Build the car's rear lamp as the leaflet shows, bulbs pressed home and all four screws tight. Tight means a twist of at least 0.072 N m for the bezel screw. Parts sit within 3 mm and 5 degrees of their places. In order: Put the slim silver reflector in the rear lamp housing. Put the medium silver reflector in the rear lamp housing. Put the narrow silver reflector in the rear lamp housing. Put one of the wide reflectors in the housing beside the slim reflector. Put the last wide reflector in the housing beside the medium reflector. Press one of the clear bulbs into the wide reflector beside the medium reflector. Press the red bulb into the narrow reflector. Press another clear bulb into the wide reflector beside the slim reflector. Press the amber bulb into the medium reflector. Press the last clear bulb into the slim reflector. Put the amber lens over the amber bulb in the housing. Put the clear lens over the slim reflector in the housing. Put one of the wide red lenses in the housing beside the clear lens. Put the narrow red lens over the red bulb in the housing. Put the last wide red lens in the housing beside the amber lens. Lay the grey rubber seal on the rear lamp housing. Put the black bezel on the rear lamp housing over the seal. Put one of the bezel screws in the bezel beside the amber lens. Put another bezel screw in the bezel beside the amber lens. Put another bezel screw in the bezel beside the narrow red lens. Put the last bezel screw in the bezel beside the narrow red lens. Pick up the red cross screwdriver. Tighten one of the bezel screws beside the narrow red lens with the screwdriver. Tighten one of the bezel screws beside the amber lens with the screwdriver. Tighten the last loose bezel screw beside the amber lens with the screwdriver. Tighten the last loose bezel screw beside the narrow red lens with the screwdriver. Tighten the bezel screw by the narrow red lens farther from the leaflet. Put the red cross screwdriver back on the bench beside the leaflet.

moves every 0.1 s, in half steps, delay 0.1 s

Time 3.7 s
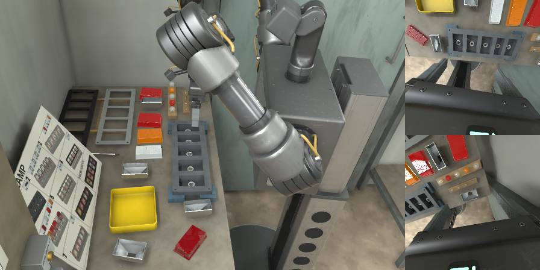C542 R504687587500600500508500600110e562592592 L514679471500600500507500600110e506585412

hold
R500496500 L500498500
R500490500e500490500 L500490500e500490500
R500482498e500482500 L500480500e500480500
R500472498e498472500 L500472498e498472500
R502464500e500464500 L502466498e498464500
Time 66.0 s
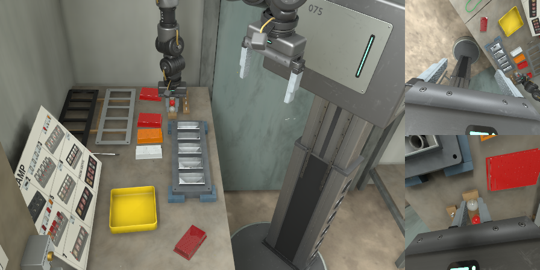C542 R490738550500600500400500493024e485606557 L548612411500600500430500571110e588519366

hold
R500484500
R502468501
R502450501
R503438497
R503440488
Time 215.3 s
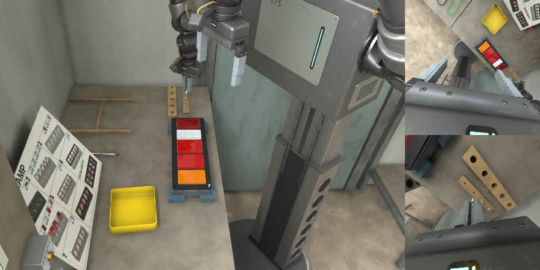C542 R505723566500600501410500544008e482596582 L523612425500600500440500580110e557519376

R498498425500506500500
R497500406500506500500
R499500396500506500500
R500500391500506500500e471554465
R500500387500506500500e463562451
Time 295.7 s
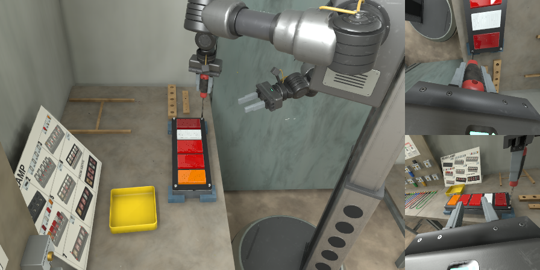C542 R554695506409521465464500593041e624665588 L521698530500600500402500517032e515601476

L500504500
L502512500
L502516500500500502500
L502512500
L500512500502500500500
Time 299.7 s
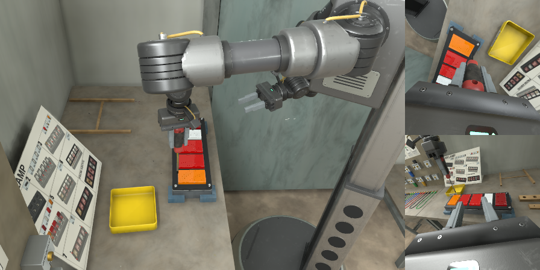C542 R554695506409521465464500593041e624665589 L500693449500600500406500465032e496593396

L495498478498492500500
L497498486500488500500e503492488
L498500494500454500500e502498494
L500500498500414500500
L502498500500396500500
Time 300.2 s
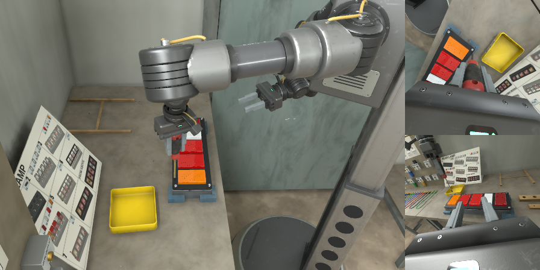C542 R554695506409521465464500593041e624665589 L499693443500600500415500447032e498592390

L500498500500394500500
L500500500500394500500e502506496
L500502500500392500500
L500500500498392500500
L500500500498390500500
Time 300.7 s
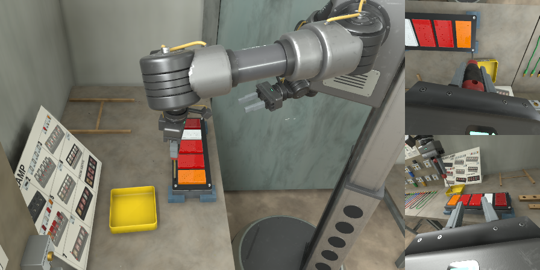C542 R554695506409521465464500593041e624664588 L499693443500600500497500400032e499595389

L502500500500392500500e502508496
L502500498500394500500
L500498500500392500500
L500500500500390500500e502508498
L500500500500392500500
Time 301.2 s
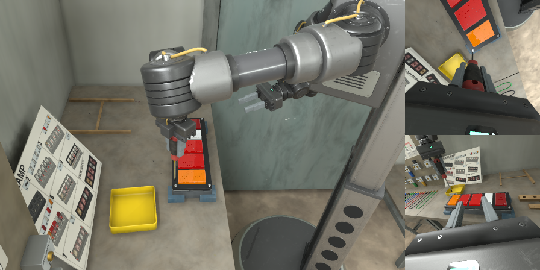C542 R554695506409521465464500593041e624665589 L499693443500600500583500444032e499598388

L500500500500392500500
L500500500500392500500e502508498
L500500500500400500500e498494504
L500498500500438500500
hold
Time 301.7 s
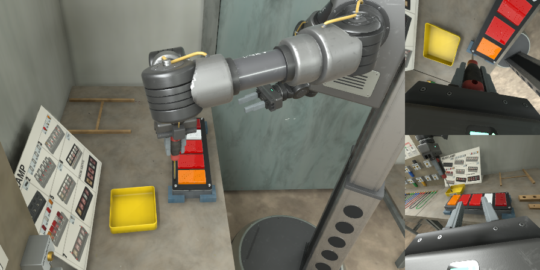C542 R554695506409521465464500593041e624665589 L499693442500600500592500539032e500599387

hold
L502500500500500500500
hold
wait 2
L500498500500526500500
L500498500500552500500
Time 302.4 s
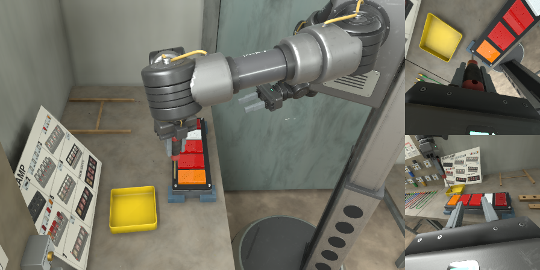C542 R554695506409521465464500593041e624665589 L499693442500600500588500548032e499599387

L500500500500564500500
L500500500500560500500
L500502500500542500500
L502504500500520500500e498496504
L502508500500514500500
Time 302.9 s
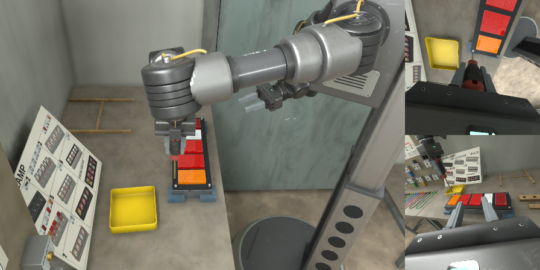C542 R554695506409521465464500593041e624665589 L499693442500600500600500502032e499599388

L502510500500516500500
L504512500500518500500
L504512500500518500500
L502510500500514500500
L500506500500510500500
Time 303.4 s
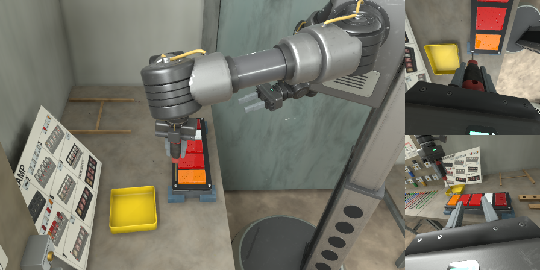C542 R554695506409521465464500593041e624665589 L499696442500600500599500486032e499600388

L500506500
L500506500500502502500
L500508500
L502510500
L500508500500500500500
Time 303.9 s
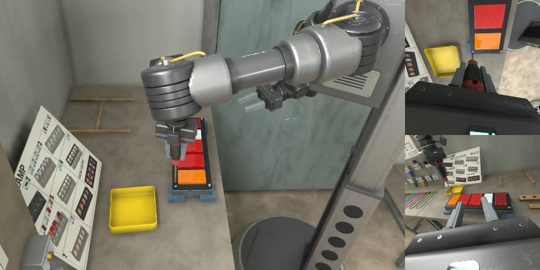C542 R554695506409521465464500593041e624665589 L499698442500600500598500481032e499601389

hold
hold
L500506500500542500500
L500506500500586500500e498494502
L500506500500602500500
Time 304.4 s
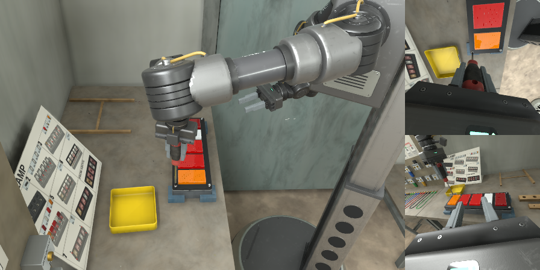C542 R554695506409520465464500593041e624665589 L499698442500600500595500470032e499601389

L500506498500604500500
L500506498500604500500e496488506
L500506498500604500500
L500506500500602500500
L498506500500604500500
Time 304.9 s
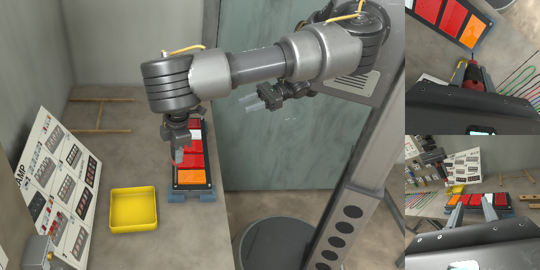C542 R554695506409520465464500593041e624665588 L500698442500600500531500405032e498598390

L498506498500604500500e498492504
L498506498502604500500
L498506498500606500500
L498506500500606500500e495486510
L498506500500604500500
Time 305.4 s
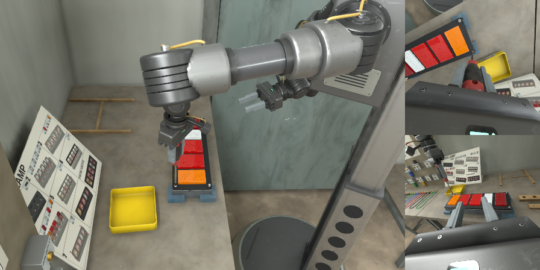C542 R554695506409520465464500593041e624664588 L499698442500600500440500420032e498595392

L500506500500604502500
L500506500502602502500
L498506498502602500500
L498504500500606500500e502508494
L498504500500604500500
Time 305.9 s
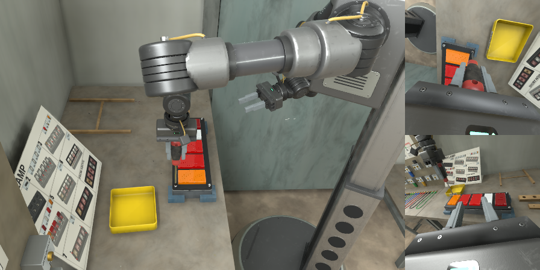C542 R554695506409520465464500593041e624665589 L499698442500600500400500503032e497592393

L500506500500606500500
L500506500502602500500e498488508
L500506500500602500500
L500504500500598500500
L500498500500562500500
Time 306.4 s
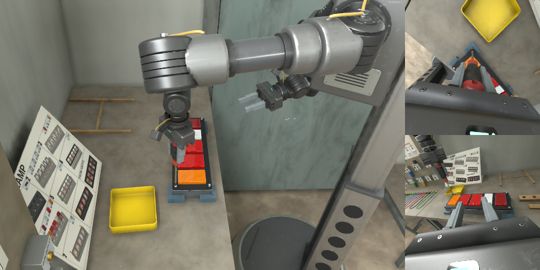C542 R554695506409520465464500593041e624664588 L499698442500600500444500583032e497591395

L498490500500516500500
L498490498500460500500
L500494498500416500500
L502498500500396500500
L502500500500394500500e502508492
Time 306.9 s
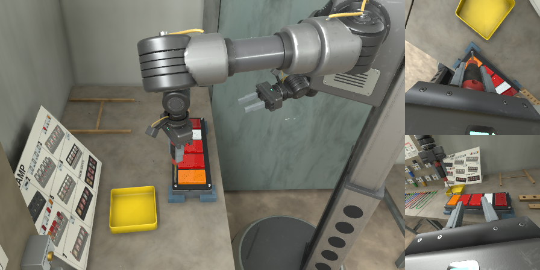C542 R554695506409521465464500593041e624664588 L499697442500600500441500581032e497590394

L500500500500394500500
L500498500500392500500
L500498502500392500500
L502500500500394500500e502508496
L502500500500392500500
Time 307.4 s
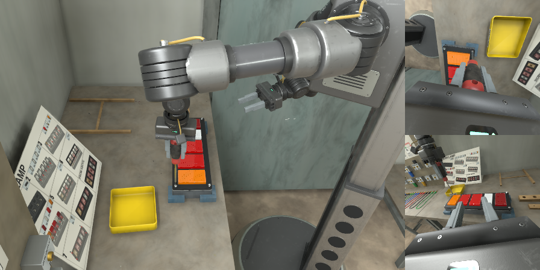C542 R554695506409521465464500593041e624665589 L499697442500600500400500495032e498594391

L500498500500394502500
L498500500500394500500
L500500500500392500500e502508498
L502500500500394500500
L502500502500394500500
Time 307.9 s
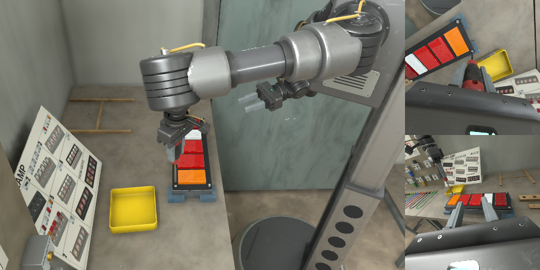C542 R554695506409521465464500593041e624665589 L499697442500600500451500413032e498596390

L500500500500392500500
L500500500500392500500e502508498
L500500500500392500500e498496504
L500500500500392500500
L500498500500392500500
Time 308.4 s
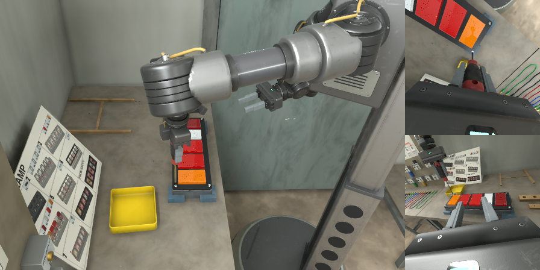C542 R554695506409521465464500593041e624665589 L499697442500600500546500411032e499598389

L502498500500394500500
L502500500500394500500e502508498
L500500500500392498500
L500500500500392498500
L500500500500398500500
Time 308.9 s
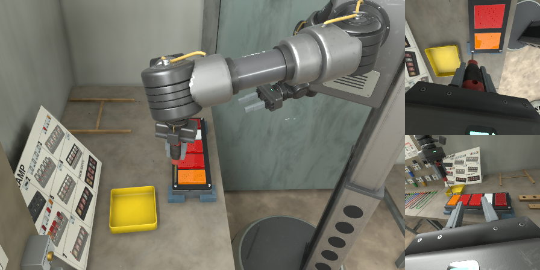C542 R554695506409521465464500593041e624665589 L499697442500600500600500491032e499601388

L500502500500438500500e500502502
L500504500
L500508500500496500500
L500512500
hold
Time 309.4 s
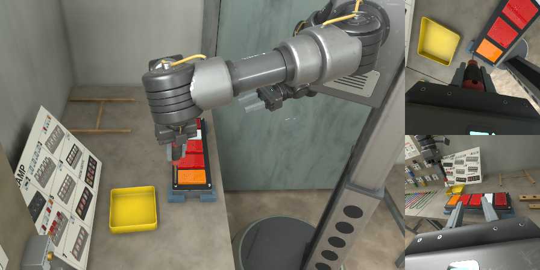C542 R554695506409521465464500593041e624665589 L499698442501600500592500539032e500602388

hold
L500508498
hold
L500508498500508500500
L500508500500546500500
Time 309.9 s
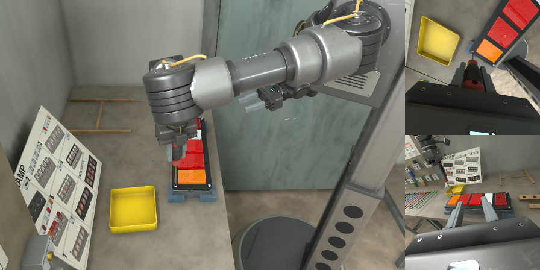C542 R554695506409520465464500593041e624665589 L499698442500600500592500539032e500602388

L500508500500586500500
L500508500500604500500
L500508500500608500500e496490504
L500508500500610500500e496490504
L500506500500610500500e496490506
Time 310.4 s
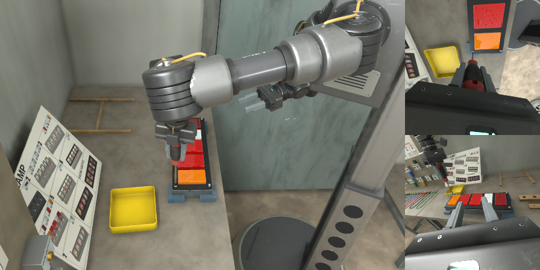C542 R554695506409520465464500593041e624665589 L499698442500600500595500470032e499601389

L500506500500610500500
L500506498500610500500
L500506498500610500500
L500506498500610500500e496488506
L500506498500608500500
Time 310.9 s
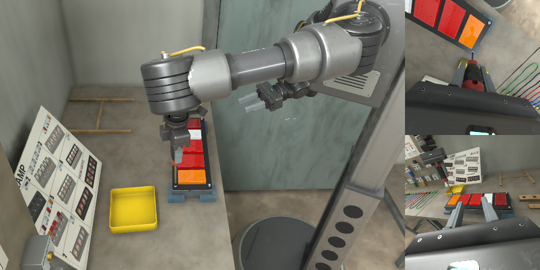C542 R554695506409520465464500593041e624665589 L499698442500600500525500403032e499598390

L500506500500610500500
L500506500500610500500
L500506500500610500500e496488506
L500506498500610500500
L500506498500610500500
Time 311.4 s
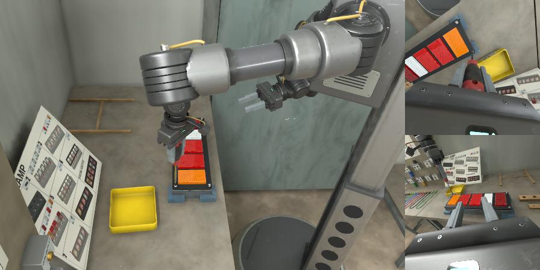C542 R554695506409520465464500593041e624665589 L499698442500600500432500426032e498595392

L500506500500608500500e496488508
L500506500500608500500
L500506500500610500500e502510500
L498506500500610500500
L498506498500610498500
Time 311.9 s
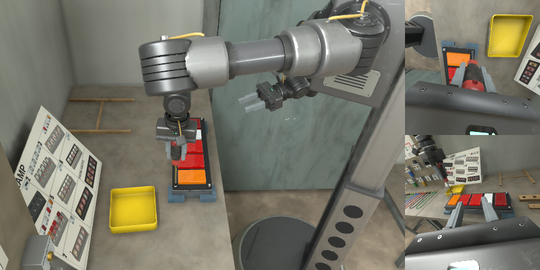C542 R554695506409520465464500593041e624664588 L500698442500600499404500527032e497593393

L500506498502610500500
L500506498500610500500e496488508
L500506500500602500500
L500498500500564500500
L500490500500518500500
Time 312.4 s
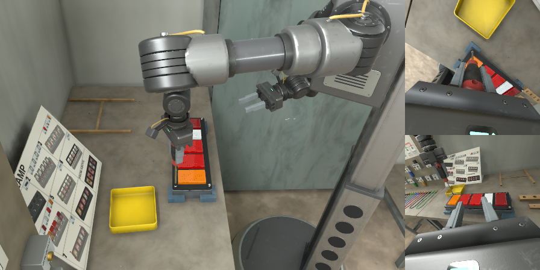C542 R554695506409520465464500593041e624665588 L499698442500600500459500591032e497591394

L498490500500462500500
L500494500500416500500
L502498500500396500500
L500498500500394500500e502508496
L500500500500392500500
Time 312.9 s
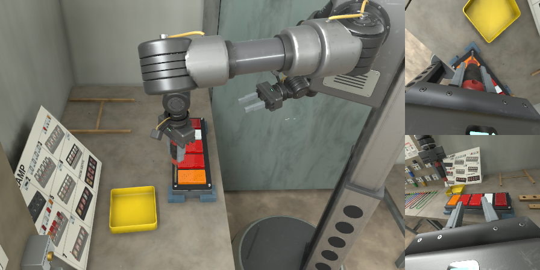C542 R554695506409521465464500593041e624665589 L499697442500600500427500568032e497591393

L500500502500392500500
L500500500500392500500
L500498500500394500500e502508498
L502500500500392500500
L502498500500392500500
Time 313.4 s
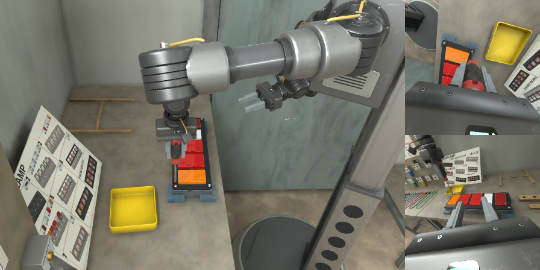C542 R554695506409521465464500593041e624665589 L499697442500600500403500476032e498594391

L500500498500392500500
L500500500500392500500e502508498
L500500500500390500500
L500500500500394500500
L500500500500392500500
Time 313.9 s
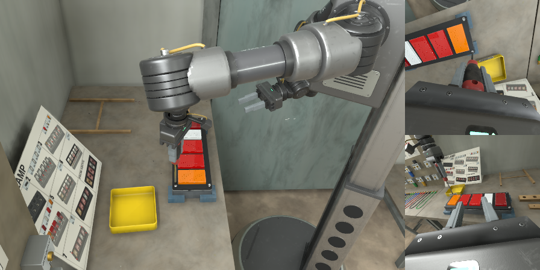C542 R554695506409521465464500593041e624665589 L499697442500600500469500405032e499597390

L500500500500392500500e502508500
L500500500500392500500e498496506
L502500500500394500500
L502498502500392500500
L500498500500392500500
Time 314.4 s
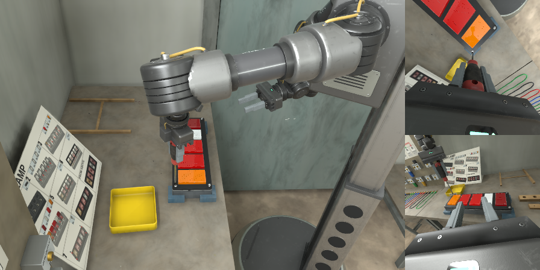C542 R554695506409521465464500593041e624665588 L499697442500600500563500422032e499598389

L500500500500392500500e502510498
L500500500500394498500
L500500500500392498500
L500500500500400500500e502506498
L500502500500436500500
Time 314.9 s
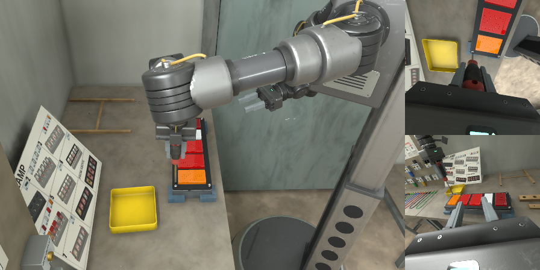C542 R554695506409521465464500593041e624665589 L499697442500600500599500511032e500602388

L502504502
L502508502
L500512500
L500510500500500500500
hold
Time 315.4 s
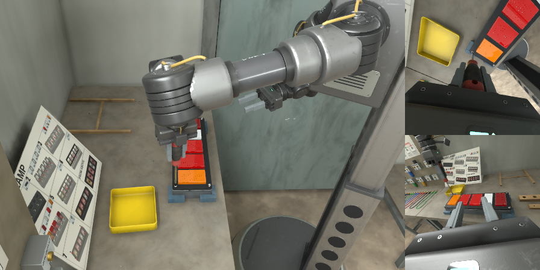C542 R554695506409520465464500593041e624665589 L499698442500600500592500538032e500603388

hold
hold
L500508500500544500500
L500508500500590500500
L500508500502608500500e498492502
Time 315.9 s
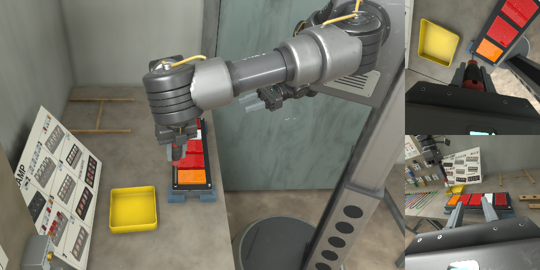C542 R554695506409520465464500593041e624665589 L499698442500600500596500528032e500603388

L500506498502610500500e498490504
L500506500500608500500
L500508500500610500500
L500508500500610500500e496490504
L500508498502608500500e496486506
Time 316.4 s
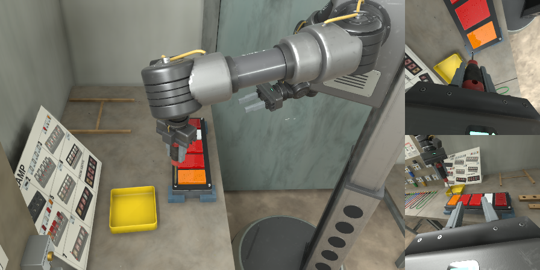C542 R554695506409520465464500593041e624665588 L499699442500600500575500434032e499600389

L500506498500610500500e496488506
L500506498500610500500
L500506498500608500500
L500506500500610500500
L500506500500612500500
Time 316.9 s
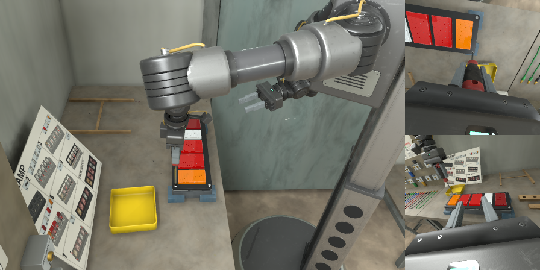C542 R554695506409520465464500593041e624665589 L500699442500600500477500403032e498596391

L498506498500610500500e496488508
L498506498502610500500
L498506500502610500500
L500506500500610500500
L500506500500610500500
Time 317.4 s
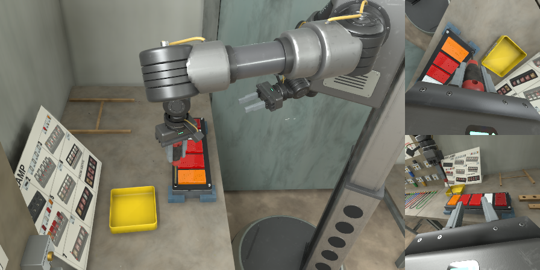C542 R554695506409520465464500593041e624665589 L499699442500600500409500458032e498594392

L500506500500610500500e500502500
L498506500500610500500
L498506500502610500500
L498506500502608500500
L500506500500608500500
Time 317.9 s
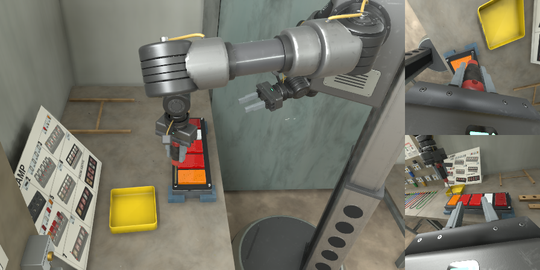C542 R554695506409520465464500593041e624665588 L499699442500600500416500554032e497593393

L500504500500602500500
L500498500500566500500
L500490500500518500500
L498490500500460500500e500494498
L500494500500416500500e500498496
